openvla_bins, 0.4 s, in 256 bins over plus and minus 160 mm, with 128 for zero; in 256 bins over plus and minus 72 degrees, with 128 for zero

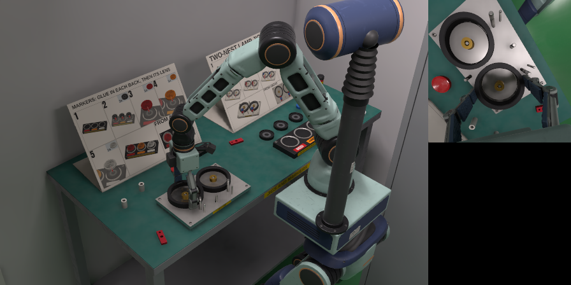R -90 158 1678, -1 80 60, 41 55 -73, 113. Base. Camera 2055, 1 -80 -60

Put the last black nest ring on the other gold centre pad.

128 135 133 128 127 129 187 128 128 128
